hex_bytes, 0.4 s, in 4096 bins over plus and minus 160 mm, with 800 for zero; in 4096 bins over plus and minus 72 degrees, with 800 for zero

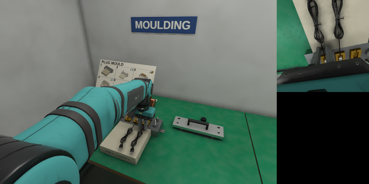R 6 529 589, 0 100 0, -92 0 40, 17. Base. Camera 1382, -2 48 88, 100 3 0

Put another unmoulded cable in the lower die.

7FF80475E800800800D95800800800
